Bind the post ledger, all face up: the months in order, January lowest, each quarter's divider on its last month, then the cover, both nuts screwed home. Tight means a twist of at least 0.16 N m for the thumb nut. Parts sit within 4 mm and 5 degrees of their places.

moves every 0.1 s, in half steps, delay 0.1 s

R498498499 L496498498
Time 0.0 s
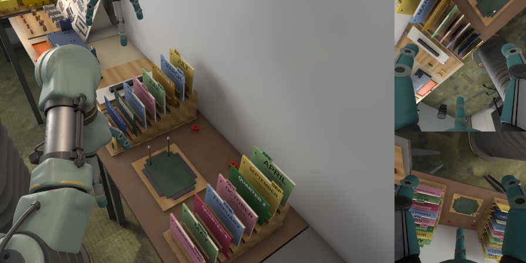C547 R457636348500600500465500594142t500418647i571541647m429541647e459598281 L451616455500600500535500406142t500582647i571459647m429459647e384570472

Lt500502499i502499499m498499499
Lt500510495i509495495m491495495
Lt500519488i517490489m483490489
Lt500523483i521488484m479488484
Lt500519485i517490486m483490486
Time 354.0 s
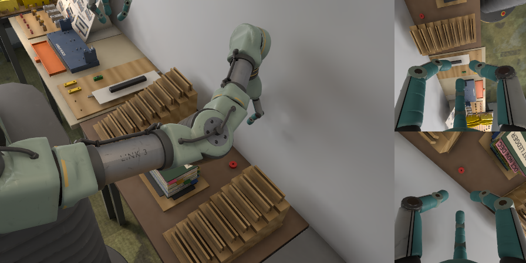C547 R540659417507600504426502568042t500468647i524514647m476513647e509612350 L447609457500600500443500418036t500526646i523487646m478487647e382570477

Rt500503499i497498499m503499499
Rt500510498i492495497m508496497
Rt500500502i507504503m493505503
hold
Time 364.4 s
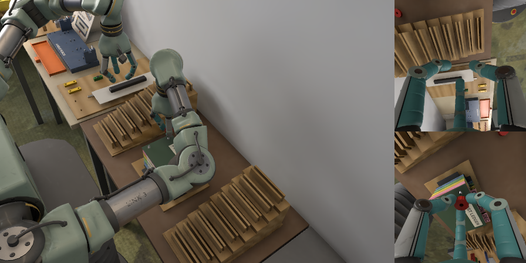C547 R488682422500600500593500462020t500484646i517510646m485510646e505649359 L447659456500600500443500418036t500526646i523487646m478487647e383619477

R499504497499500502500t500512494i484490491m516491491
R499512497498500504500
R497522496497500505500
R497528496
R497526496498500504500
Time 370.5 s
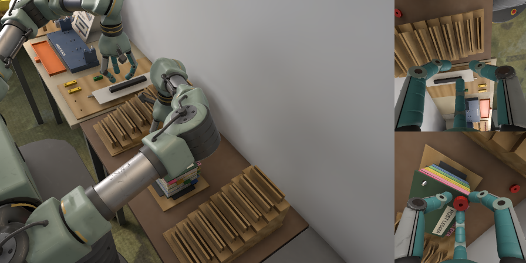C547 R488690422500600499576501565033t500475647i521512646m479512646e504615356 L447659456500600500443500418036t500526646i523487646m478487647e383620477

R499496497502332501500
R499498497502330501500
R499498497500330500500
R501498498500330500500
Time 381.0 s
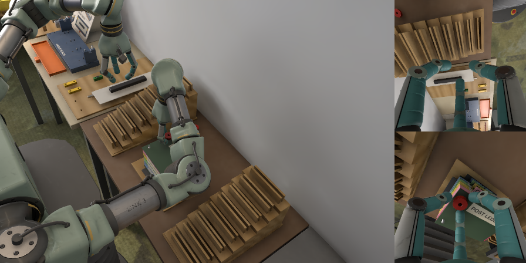C547 R488690422500600500564500423034t500475647i521513646m478512647e503658359 L447659456500600500443500418036t500526646i523487646m478487647e383620477

R499498497500414500500
hold
hold
hold
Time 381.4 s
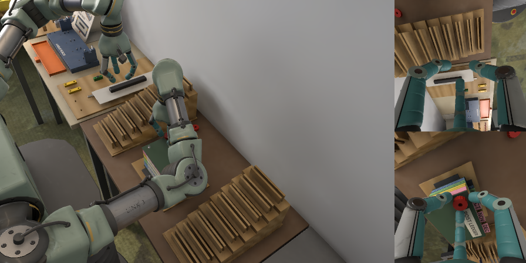C547 R488690422500600500596500471034t500475647i521513646m478512647e501661360 L447659456500600500443500418036t500526646i523487646m478487647e383620477

R499496497
Rt500502500i499499501m502499500
R499496497500502500500t500511500i492495501m510495500
R499496497500504500500t500512500i490494500m511494500
R499498497502506501500t500502499i497498499m504498499e503496499
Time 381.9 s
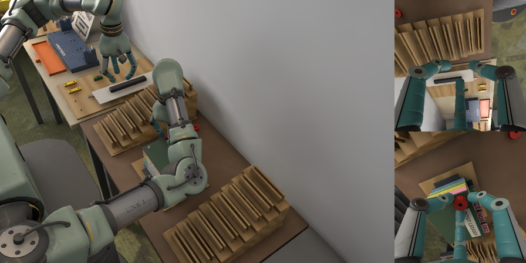C547 R488690422500600500596500471024t500481647i518511648m483510647e501660360 L447659456500600500443500418036t500526646i523487646m478487647e383619477

R502498496502508501500t500505496i493496495m507496495
R502498496500508500500t500510494i487492492m513492491
R499496497500510500500t500513494i484491491m516490491
R499496497501538498500t500510496i488493494m511493494e508482497
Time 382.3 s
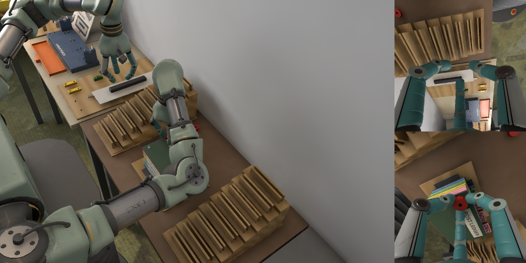C547 R488690422499600500595500468021t500482646i516509646m485509646e502660359 L447659456500600500443500418036t500526646i523487646m478487647e383620477

R499496497501576498500t500509496i490494495m509494495
R499496497501618498500t500508496
R499496497500644500500
R499496497502660501500
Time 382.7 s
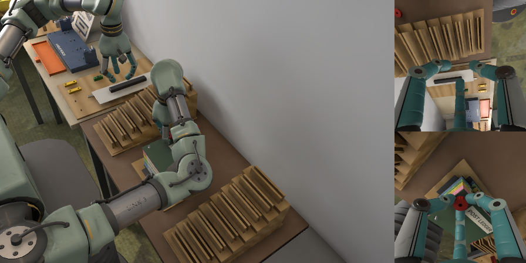C547 R488690422500600500575499434020t500482646i516509646m485509646e504656358 L447659456500600500443500418036t500526646i523487646m478487647e383620477

R499496497502666501500t500509496m510493495e517452488
R499496497502668501500t500510496i488493494m511492494
R499496497500668500500t500511495i486492493m513491493
R499496497500668500500t500512494i485491492m513491492
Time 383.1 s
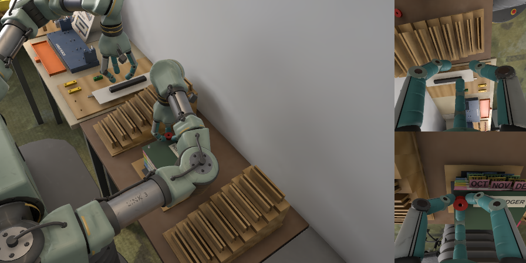C547 R488690422500600500500500400020t500482646i516509646m485509646e507648357 L447659456500600500443500418036t500526646i523487646m478487647e383619477

R499496497500666500500e504452500
R499496497500666500500m513491492
R499496497500666500500
R499494497500668500500
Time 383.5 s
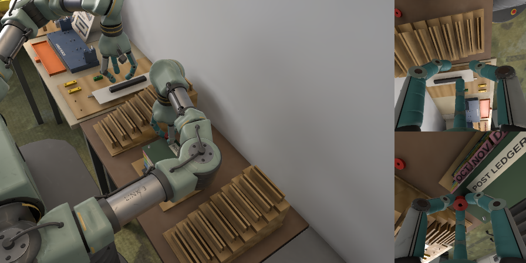C547 R488691423500600500431500428020t500482646i516509646m485509646e508640356 L447659456500600500443500418036t500526646i523487646m478487647e382620477

R499494497500668500500e496450503
R500496496500670500500
R500496496500670500500
R500496496500670500500
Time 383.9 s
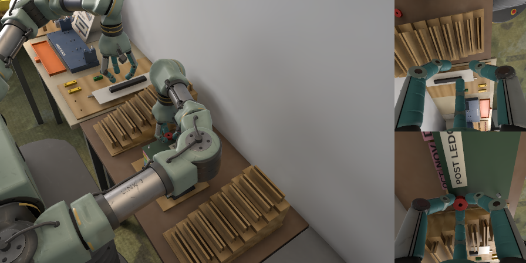C547 R488691423500600499402500518020t500482646i516509646m485508646e508631355 L447659456500600500443500418036t500526646i523487646m478487647e383619477

R499496497500670500500
R499496497500670500500
R499496497500670500500
R499496497500670500500
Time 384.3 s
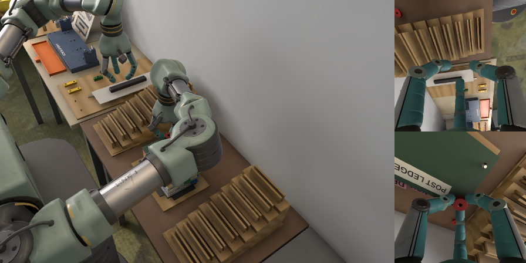C547 R488691423500600499452500588020t500482646i516509646m485508646e507622355 L447659456500600500443500418036t500526646i523487646m478487647e382619477

R499496497501670498500
R499496497501670498500t500513494i486491492m512491493
R499496497501670498500
R499496497500670500500
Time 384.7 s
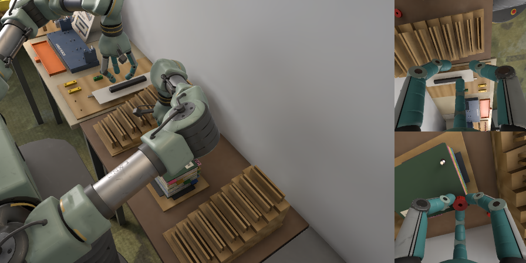C547 R488691423500600500537500593020t500482646i516509646m485508646e503613356 L447659456500600500443500418036t500526646i523487646m478487647e383619477

R499496497502670501500e457442514
R499496497502668501500
R499496497501666498500e459456515
R499496497500664500500
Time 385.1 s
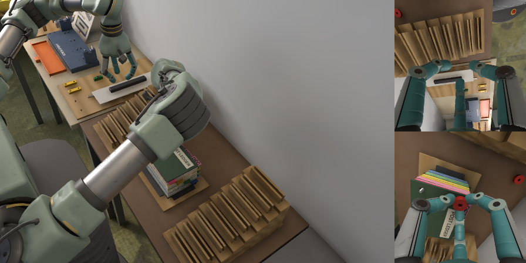C547 R488691422500600500595500530020t500482646i516509646m484508646e498604358 L447659456500600500443500418036t500526646i523487646m478487647e382620477

R499496497500662500500
R499496497500640500500e468476515
R499496497501596498500
Ri487490492m513491492
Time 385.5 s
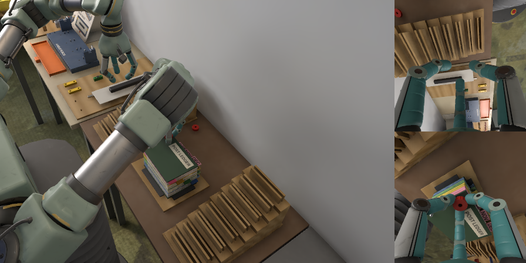C547 R488691422500600500588500452020t500482646i516509646m484508646e491598360 L447659456500600500443500418036t500526646i523487646m478487647e383620477

Rt500511495i489490493m512492493
Rt500512494i487489492m513491492
Ri487490492
hold
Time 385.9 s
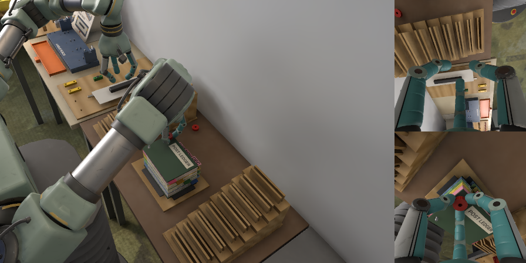C547 R488691422500600500580500440020t500482646i516509646m485508646e490596361 L447659456500600500443500418036t500526646i523487646m478487647e383620477

Rt500507497i493494496m507495496
R499496497500496500500t500501500i499499500m501499500e512514499
R499496497500494500500t500499500i501501500m499501500e517518497
R499496497500492500500t500497500i502501500m498501500e520522496
R499496497500474500500t500496499i503501499m497501499e533536492
R499496497500434500500t500497500
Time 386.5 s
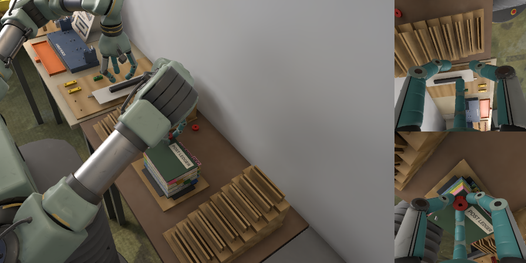C547 R488690423500600500581500442025t500479646i518511646m482510646e492597360 L447659456500600500443500418036t500526646i523487646m478487647e383619477

R499498497500392500500i502501500
R502498496500358500500m498501500
R502498496500342500500i501501501m498502501
R501496498500334500500t500499500
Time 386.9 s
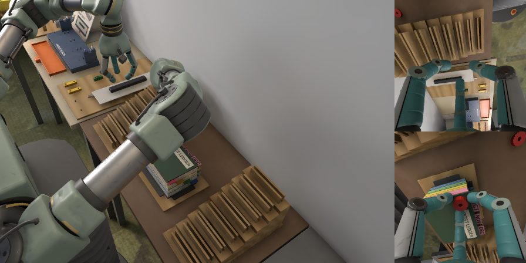C547 R488690423500600500600500491030t500477646i520511646m480510646e498604358 L447659456500600500443500418036t500526646i523487646m478487647e383620477

R499496497500332500500i501501500
R499496497500332500500
R500498496500332500500
R499498497500330500500
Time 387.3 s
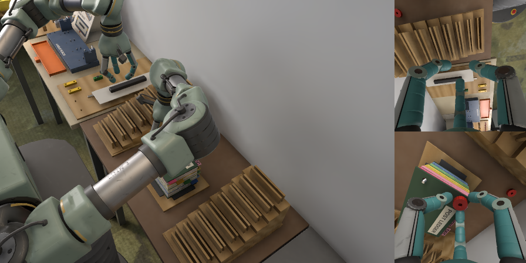C547 R488690423500600500571500571032t500476646i521512646m479512646e504614356 L447659456500600500443500418036t500526646i523487646m478487647e383620477

R499498497500330500500
R499498497500330500500
R499498497500332500500
R501498498500332500500
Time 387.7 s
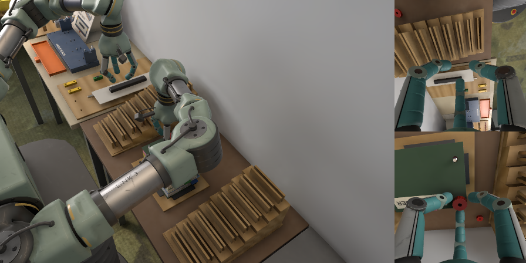C547 R488690423500600500490500599032t500476646i521512646m479512646e507623355 L447659456500600500443500418036t500526646i523487646m478487647e383620477

R501498498500330500500
R501498498500330500500
R500498496500332500500
R500498496500334500500
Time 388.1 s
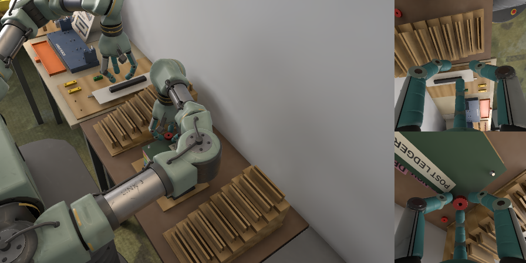C547 R488690423500600500416500555032t500476646i521512646m479512646e508632355 L447659456500600500443500418036t500526646i523487646m478487647e383620477

R499498497500336500500
R499496497500334500500
R499498497500334500500
R497498496500332500500
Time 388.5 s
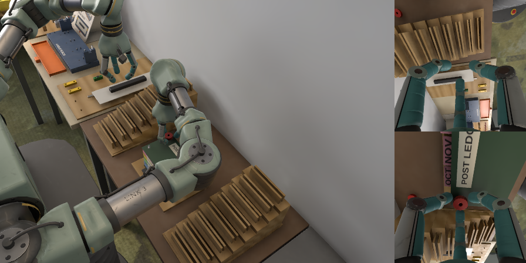C547 R488690423500600499401500483032t500476646i521512646m479512646e508640356 L447659456500600500443500418036t500526646i523487646m478487647e383620477

R497498496500330500500e483566512
R499496497500330500500
R499498497502330501500
R501498498502332501500
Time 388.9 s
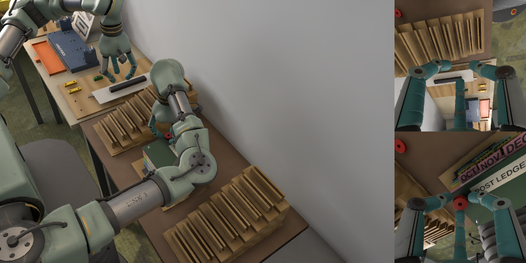C547 R488690423500600499461499408032t500476646i521512646m479512646e506649357 L447659456500600500443500418036t500526646i523487646m478487647e383620477

R499498497502332501500
R499498497501334498500
R500496496501334498500
R500498496501334498500
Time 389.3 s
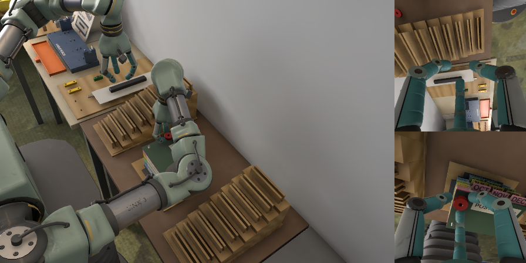C547 R488690423500600500545500411032t500476646i521512646m479512646e503656359 L447659456500600500443500418036t500526646i523487646m478487647e383620477

R499498497500348500500
R499498497500390500500
hold
hold
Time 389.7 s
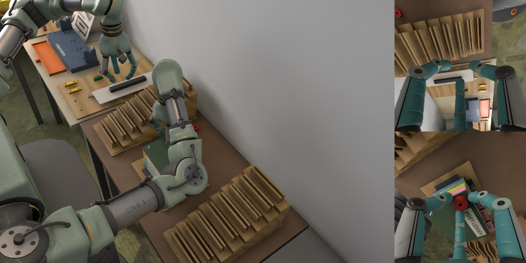C547 R488690423500600500594500465032t500476646i521512646m479512646e501661360 L447659456500600500443500418036t500526646i523487646m478487647e383620477

R499496497
hold
hold
R499496497500502500500t500505500i496497500m505498500
R499496497500504500500t500511500i490494500m510494500
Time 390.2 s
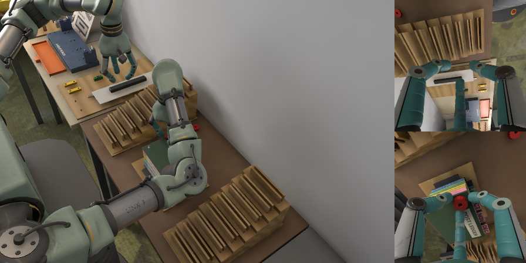C547 R488690423500600500596500471032t500476646i521512646m479512646e501661360 L447659456500600500443500418036t500526646i523487646m478487647e383620477

R499498497500508500500t500511500e503492499
R499498497500508500500t500501499i498499498m503498498
R500498496500508500500t500505496i492495494m511494493
R500500496502514501500t500511492i484491489m517490488
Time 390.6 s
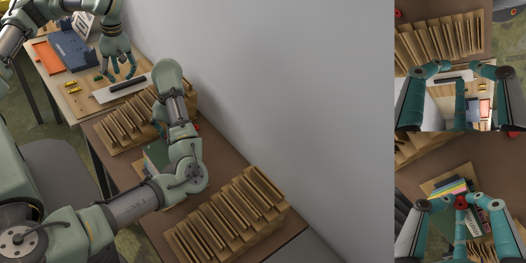C547 R488690423500600500595500469022t500482648i516509648m483510648e501659360 L447659456500600500443500418036t500526646i523487646m478487647e383620477

R499496497502548501500t500509495i488494493m513492492e510484494
R499496497502586501500i488495494
R499494497500626500500
R499496497501648498500
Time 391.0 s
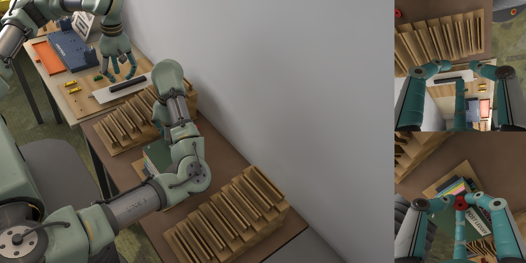C547 R488691422500600500584500445020t500482645i516508645m485510646e503658359 L447659456500600500443500418036t500526646i523487646m478487647e383620477

R499496497500660500500i487496494
R499496497501664498500t500509496i486495494m512491493e515448492
R499496497500666500500t500510495i484494492m514490492
R499496497500666500500t500512494i482493490m516489490
